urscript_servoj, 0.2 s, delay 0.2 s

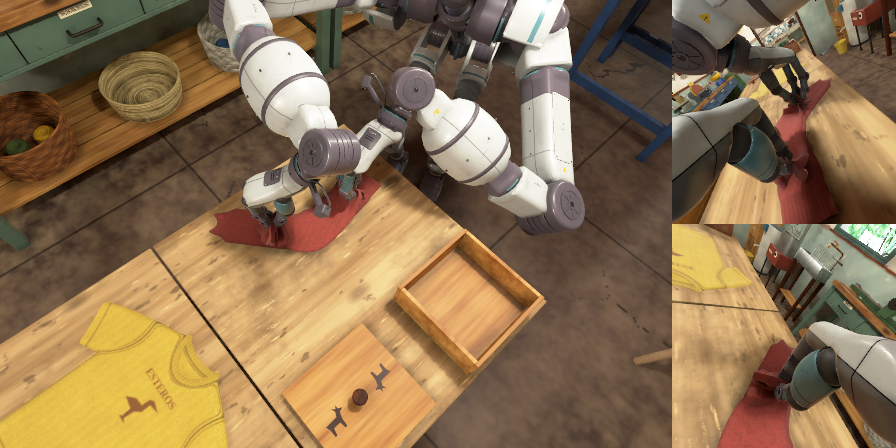R joints 150 26 -103 86 -106 109 -58, 888 -143 43, 1 -2 -100, 36 -93 2, 0, tips 20 43 153, 26 63 155, 6 62 154. L joints 111 27 -54 123 39 -102 58, 738 -30 46, 19 -4 -98, -96 20 -19, 0, tips 20 -45 154, 28 -62 155, 7 -61 154. Torso joints 155. Camera 1263 168 855, -46 -19 -87, -45 89 4
servoj([2.6237, 0.4571, -1.7968, 1.5028, -1.8440, 1.8941, -1.0087]) # right
rq_move(255) # right
set_thumb([0.020, 0.043, 0.153]) # right
set_index([0.026, 0.063, 0.155]) # right
set_middle([0.006, 0.062, 0.154]) # right
servoj([1.9376, 0.4649, -0.9430, 2.1525, 0.6722, -1.7865, 1.0196]) # left
rq_move(255) # left
set_thumb([0.020, -0.045, 0.154]) # left
set_index([0.028, -0.062, 0.155]) # left
set_middle([0.007, -0.061, 0.154]) # left
set_torso([0.155])

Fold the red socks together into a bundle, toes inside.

servoj([2.6144, 0.4642, -1.8009, 1.5158, -1.8494, 1.8880, -0.9973]) # right
rq_move(254) # right
set_thumb([0.024, 0.071, 0.143]) # right
set_index([0.029, 0.043, 0.146]) # right
set_middle([0.007, 0.055, 0.150]) # right
servoj([1.9332, 0.4703, -0.9581, 2.1535, 0.6788, -1.7791, 1.0329]) # left
set_thumb([0.024, -0.076, 0.142]) # left
set_index([0.029, -0.042, 0.146]) # left
set_middle([0.007, -0.053, 0.150]) # left
